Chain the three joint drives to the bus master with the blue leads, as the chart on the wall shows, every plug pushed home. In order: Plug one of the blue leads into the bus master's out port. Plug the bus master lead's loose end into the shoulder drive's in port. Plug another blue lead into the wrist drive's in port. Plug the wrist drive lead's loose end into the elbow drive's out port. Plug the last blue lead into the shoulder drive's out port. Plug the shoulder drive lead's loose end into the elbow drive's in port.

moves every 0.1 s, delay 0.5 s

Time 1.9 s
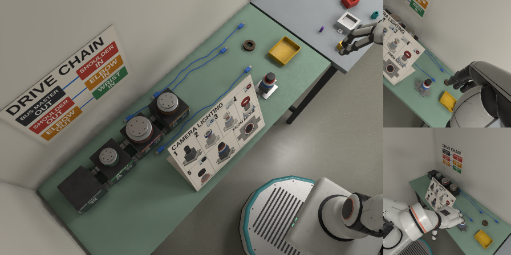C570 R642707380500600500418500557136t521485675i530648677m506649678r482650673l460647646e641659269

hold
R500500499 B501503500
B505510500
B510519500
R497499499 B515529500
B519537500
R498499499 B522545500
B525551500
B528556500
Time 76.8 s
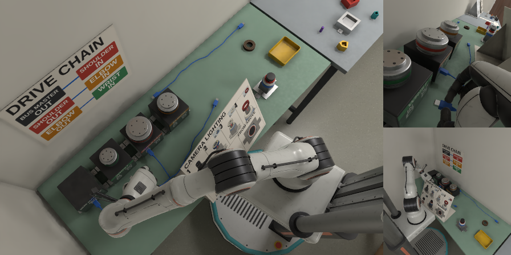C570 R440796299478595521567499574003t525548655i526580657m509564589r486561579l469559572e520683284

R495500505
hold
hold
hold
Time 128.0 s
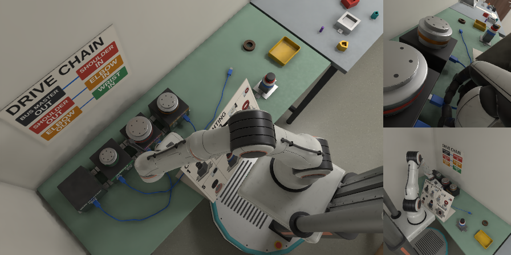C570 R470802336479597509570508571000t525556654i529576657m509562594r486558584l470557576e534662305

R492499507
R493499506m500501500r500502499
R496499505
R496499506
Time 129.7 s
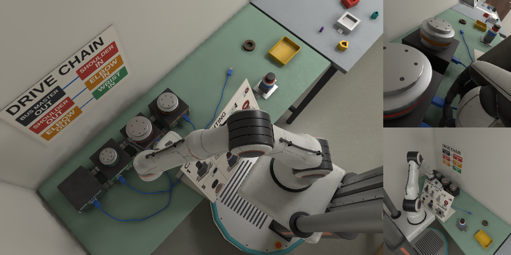C570 R469802337479597509570508571000t523556654i527576656m509564589r486561580l469559572e533662306

Rt501495500i499506500m500499513r500498507l501496509
Rt501495501i499506501m500500508l501498506
Rt501496501i499504501r500500503l501499504
R501498500i500501500m500500503r500500503
Ri500499500m500500502r500500503
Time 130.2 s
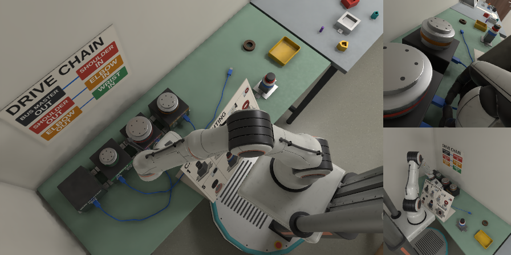C570 R469803337479597509570508571000t523555654i526578656m509562596r486559586l469558577e533662306

R504492498t500501500r500499502
R508482494t500501500
R515472498500502500500
R524465510500505500500
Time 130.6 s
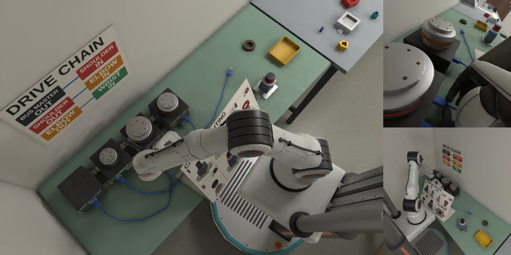C570 R468803337479597509570508571002t524550655i525584657m509562604r486558592l470555584e533662306

R533469525500508499500
R540480536500512498500
R544491543500516498500t500494500i500505500
R543498546501518498500t500490500i499510500
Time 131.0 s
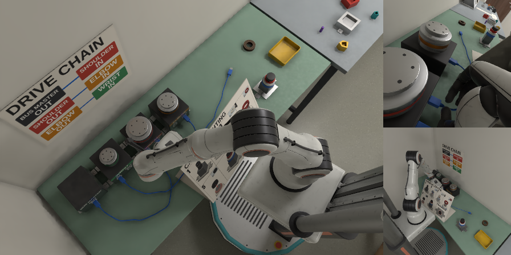C570 R472796336479597509571508570001t525550655i525583657m509561605r486557593l470555584e539658305

R542502549501520497500
R542504550501522497500
R540505551501523497500
R539505551501524497500
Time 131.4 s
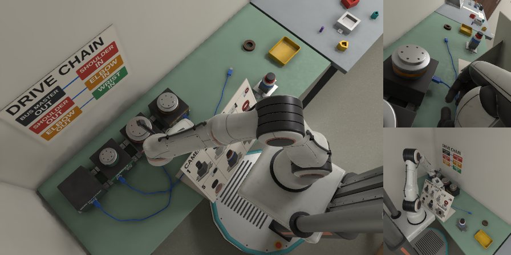C570 R487786349482598511581508558003t525549655i525584657m509561605r486557594l470555584e550651311

R538506553502525496500
R537507552502525496500
R536509553501525496500
R536510555501525496500
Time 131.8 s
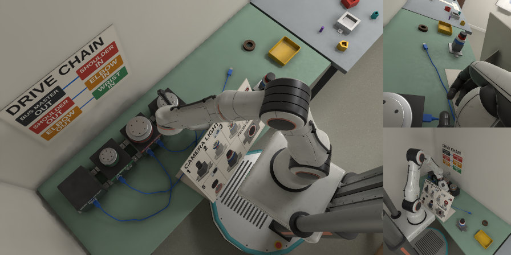C570 R505788370489598516595506530016t524540655i524593657m509562605r486557594l470555584e552651321

R535512556502525496500
R533514555502524495500
R530514552502522495500
R524512541502518495500
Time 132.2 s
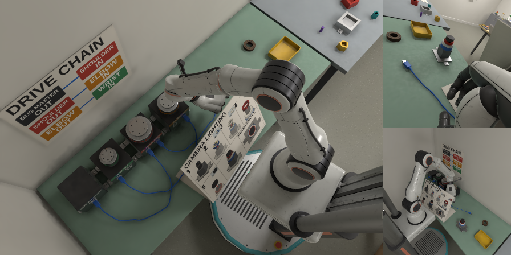C570 R521791393500598518600501494016t525540655i524593657m509562605r486557594l470555584e550656336

R517507526502512497500
R508503511502506499500
R502500502
hold
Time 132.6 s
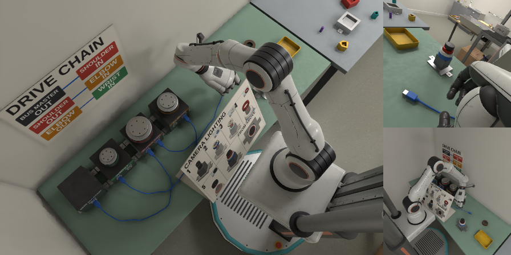C570 R536796416513598516591495459016t525540655i524593657m509562605r486557594l470555584e549669356

hold
hold
hold
R499499499
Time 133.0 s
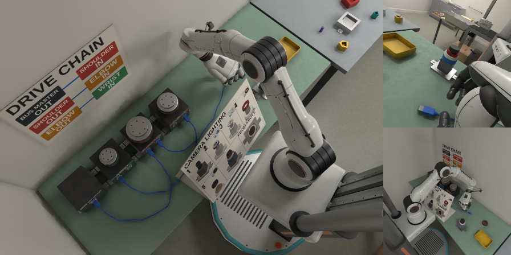C570 R541798423517597515585493448016t525540655i524593657m509562605r486557594l470555584e549674363

hold
hold
hold
R504508508500496500500
R508517516500493500500
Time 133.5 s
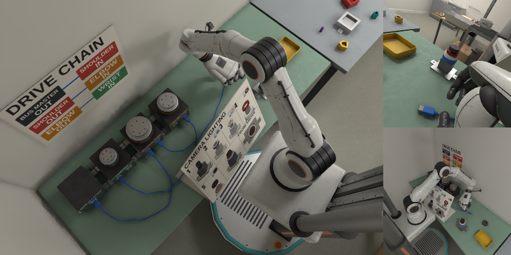C570 R541798423517597516585493448016t525540655i524593657m509562605r486557594l470555584e549674362

R509520516500494500500
R507518511t500506500i500497500
R505514506501498500500t500508500i501494500
R502511501
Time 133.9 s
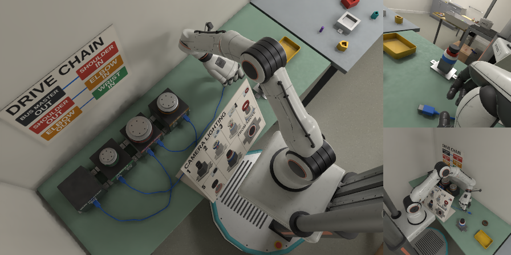C570 R541799424517597516586493449016t525540655i524593657m509562605r486557594l470555584e549675363

R500505499t500502500i501494500
Ri500494500
Rt500501500i500494500
Rt500502500i501494500
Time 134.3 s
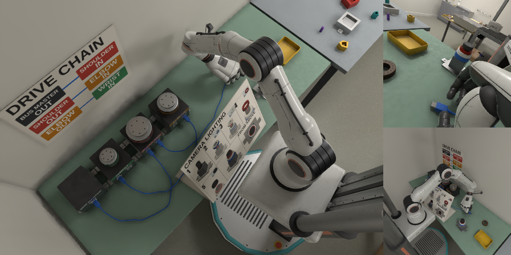C570 R544807430516597517589493455012t525543655i525592657m509562605r486557594l470555584e548680367

Rt500500499i500498499
Rt500503498i500496497m500500498r500500499l500500499
R501500500t501507496i501493495m500499495r500500496l501500496
Rt501510496i502491495
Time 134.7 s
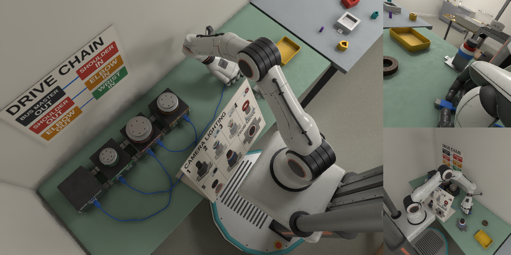C570 R544809430516597518590493456005t525547655i525584657m509562605r486557594l470555584e548681367

Rm500500495r500500496l501501496
R501498499m500500495r500500496l501501496
R500493499i501491496r500500496
R500487498m500500496r500501496l500501497
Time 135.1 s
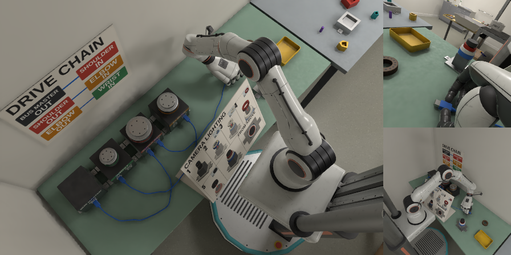C570 R544809430516597518590493456003t525547654i526582657m509562604r486557593l470555584e548681367

R500480498m500500496r500501496l500501497
R500477499
R500484499t501509496m500501496r499501497l500501497
hold
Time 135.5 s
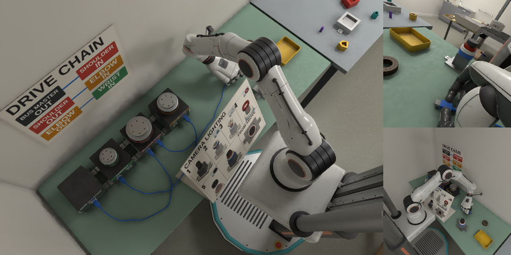C570 R544809430516597518590493456002t525548654i526581656m509561597r486557587l470556578e548680367

Rm500502498r499502498l500501498
Rm500502498r500502498l500501499
R500497499t501511495i502490495
R498488496499498500500t502514494i503487494r500502499
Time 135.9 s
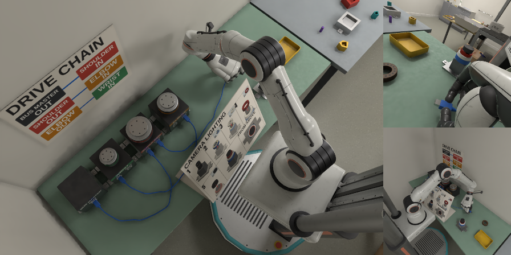C570 R544801430516597518590494456002t525548654i526581656m509561593r486558583l470557575e550676364

R496477493498495501500i503487493
R492467488498492502500t502515494i502486493
R489462483497491502500
R485460479497490501500
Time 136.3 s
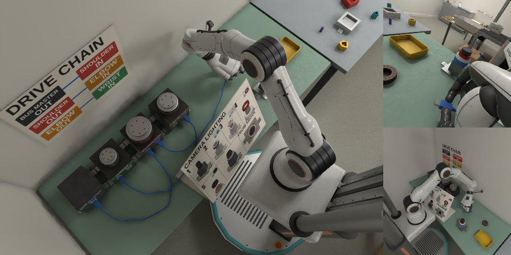C570 R544801430516597518590493456003t525548654i526581656m509564589r486560580l469559573e550676364

R481461476498488500500
R478462472499489500500
R476464469500490500500
R474467468500491500500
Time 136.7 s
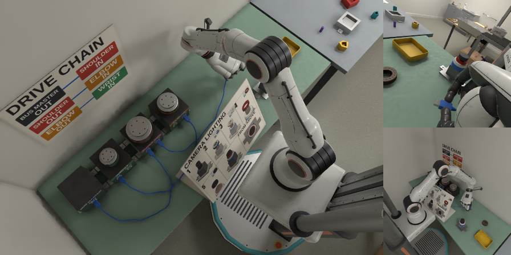C570 R541790426512598517593494465003t525549654i526581656m509564589r486561580l469559573e552666356

R472470467500492500500
R470473467500492500500
R469477466500492500500
R467482464500491500500
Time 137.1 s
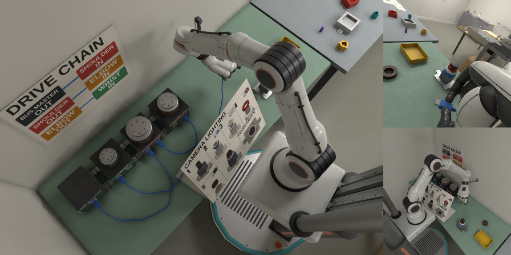C570 R532773415508598517598495481003t525549654i526581657m509564589r486561580l469559573e555656343

R466487463500489500500
R468493463499485500500
R471499462498482500500
R475505462497480500500
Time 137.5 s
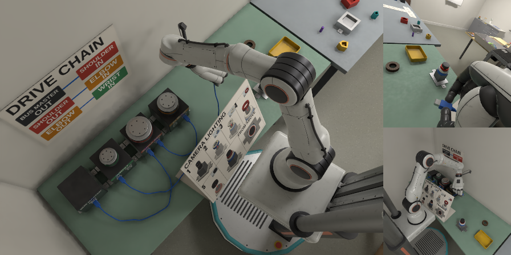C570 R518761401506598518600495494003t525549654i526581657m509564589r486561580l469559573e556652332

R477508462497479500500
R479510463496479499500
R481513464496479499500
R485520467497480499500
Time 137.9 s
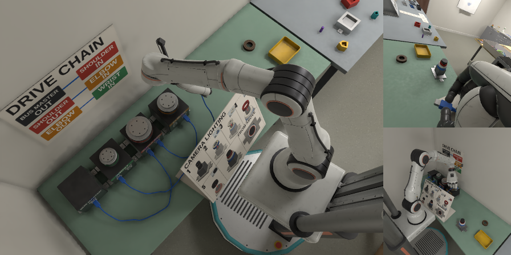C570 R503756386503598519599494514003t525549654i526581657m509564589r486561580l469559573e554650324

R490528469499482500500
R497537476501488503500
R502544483503493505500
R504548489504496505500
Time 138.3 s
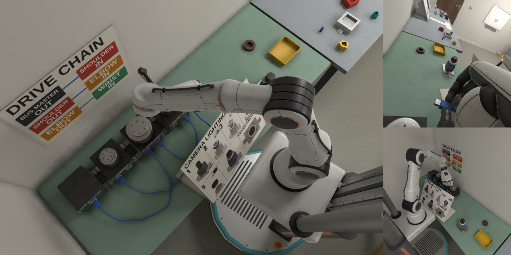C570 R493760369500599515590493544003t525549654i526581657m509564589r486561580l469559573e553649317

R504548491504497505500
R504541495502498504500
R503532498500499503500
R502524501
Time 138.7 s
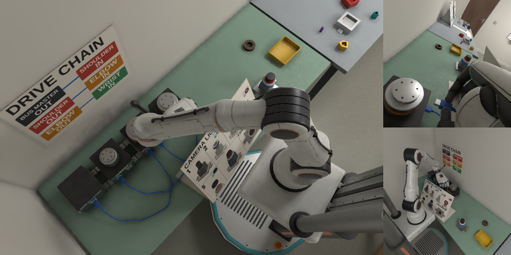C570 R488774357496599516577493563003t525549654i526581657m509564589r486561580l469559573e550651312

R500517503
R500511503
R500508503500500500500
R501504502
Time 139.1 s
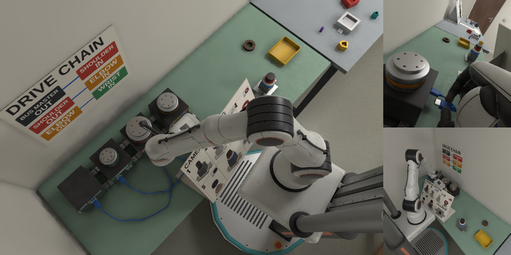C570 R489793354490597521575494566003t525549654i526581657m509564589r486561580l469559573e541656310

hold
hold
hold
hold
